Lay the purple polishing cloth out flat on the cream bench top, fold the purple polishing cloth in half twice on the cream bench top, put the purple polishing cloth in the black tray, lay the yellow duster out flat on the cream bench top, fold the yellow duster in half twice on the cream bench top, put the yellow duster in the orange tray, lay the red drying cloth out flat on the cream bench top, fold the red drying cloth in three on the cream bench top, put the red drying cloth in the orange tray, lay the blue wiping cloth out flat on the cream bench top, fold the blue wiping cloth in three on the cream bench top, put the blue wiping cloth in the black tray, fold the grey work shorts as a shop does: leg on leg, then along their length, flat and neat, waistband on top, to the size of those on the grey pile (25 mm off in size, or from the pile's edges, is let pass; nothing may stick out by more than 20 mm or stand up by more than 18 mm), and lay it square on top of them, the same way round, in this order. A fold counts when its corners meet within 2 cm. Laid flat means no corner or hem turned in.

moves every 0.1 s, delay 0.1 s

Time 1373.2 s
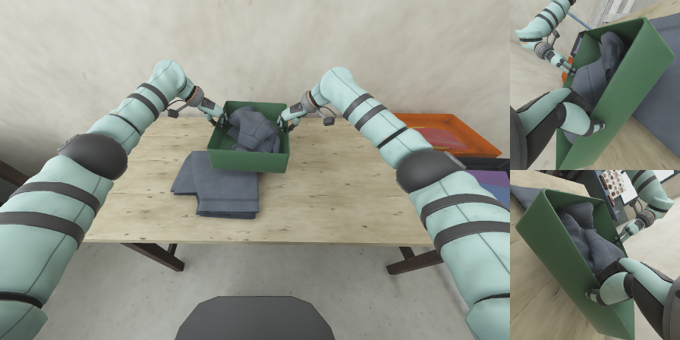C550 R528593374503597525400501509000t513536604i518545605m504546604e582562299 L467593379502596526400500510000t513466604i518457606m503456606e427555302 E500540

B500504500
B500504500
B501504500
B501504500
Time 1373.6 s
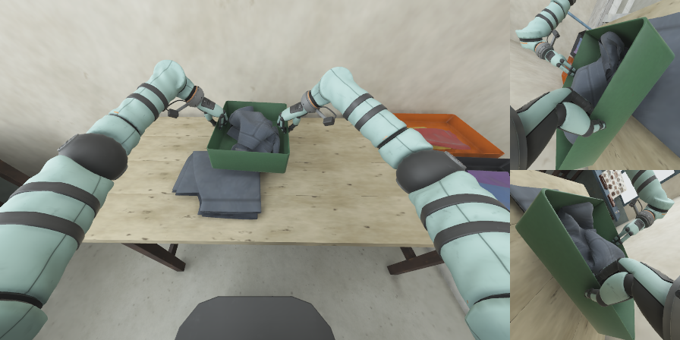C550 R528593374503597525400501509000t513536604i518545605m504546604e582562299 L467593379502596526400500510000t513466604i518457606m503456606e427555302 E500540

B500505500
B500505500
B501505500
B501505500
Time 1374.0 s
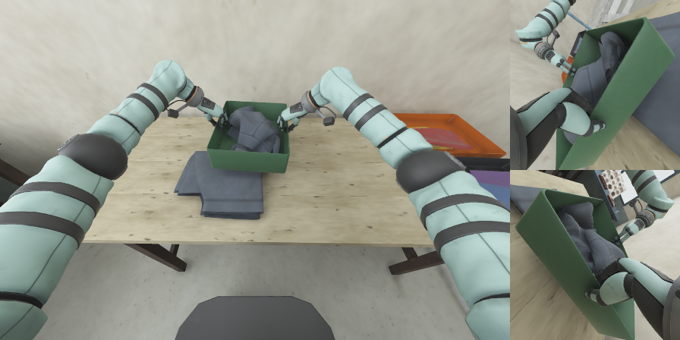C550 R528593374503597525400501509000t513536604i518545605m504546604e581562299 L467592379502596526400500510000t513466604i518457606m503456606e427555302 E500540

B501505500
Rt503523488i498479489 B501505500
B500505500
B500506500
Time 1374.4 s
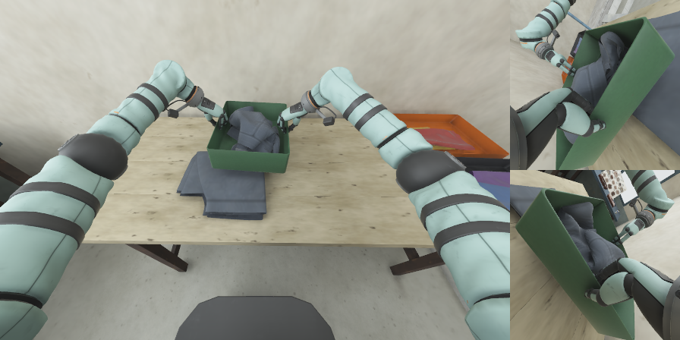C550 R528593374503597525400501509000t513536604i518545605m504546604e582562299 L467593379502596526400500510000t513466604i518457606m503456606e427555302 E500540

B501506500
B501505499
B501505500
B501505500
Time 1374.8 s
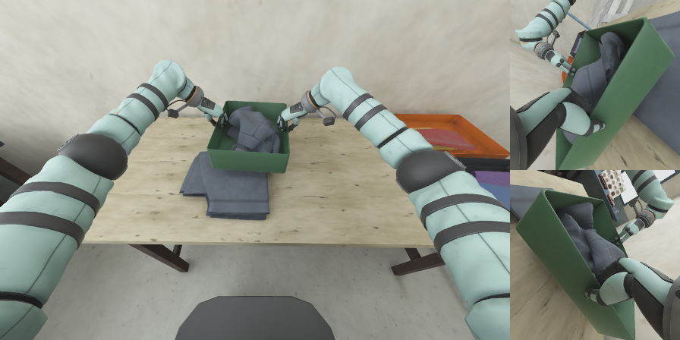C550 R528593374503597525400501509000t513536604i517545605m504546604e582562299 L467593379502596526400500510000t513466604i518457606m503456606e427555302 E500540

B500505500
B500505500
B501505500
B501505500
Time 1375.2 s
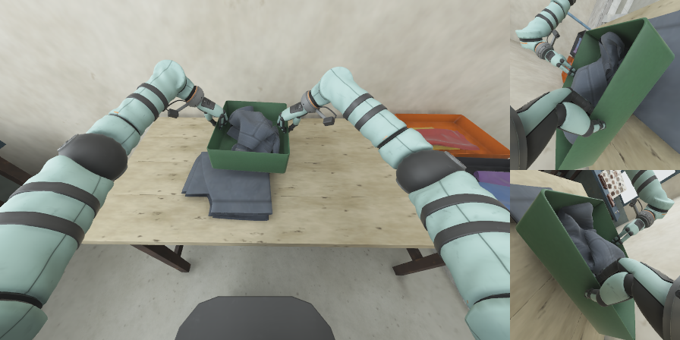C550 R528593374503597525400501509000t513535604i517545605m504546604e582562299 L467592379502596526400500510000t513466604i518457606m503456606e427555302 E500540

B500504500
B500504500
B501504500
B501504500
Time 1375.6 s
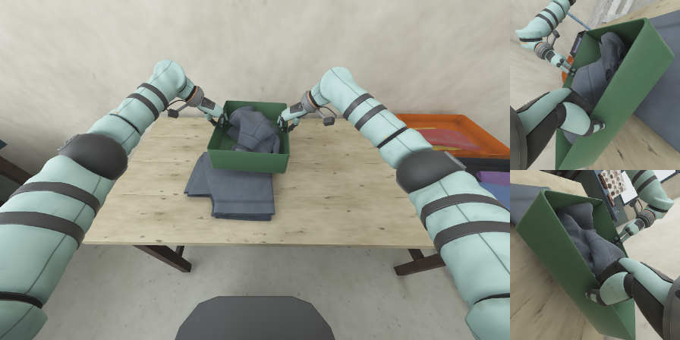C550 R528593374503597525400501509000t513535604i517545605m504546604e582562299 L467593379502596526400500510000t513466604i518457606m503456606e427555302 E500540

Lt502473486 B500503500
B500503499
B500503500
B500503500
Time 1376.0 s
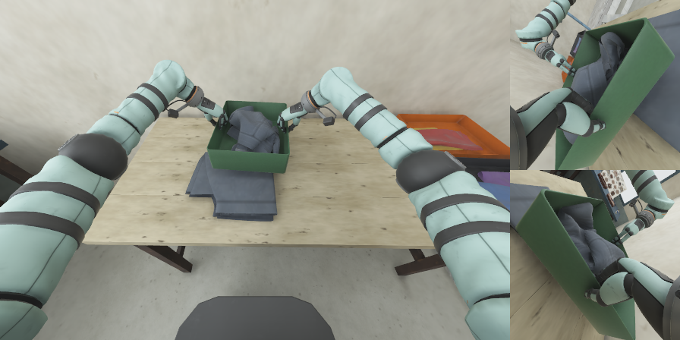C550 R528593374503597525400501509000t513535604i517545605m504546604e582562299 L467593379502596526400500510000t513466604i518457606m503456606e427555302 E500540

hold
B501502500
hold
B500501500
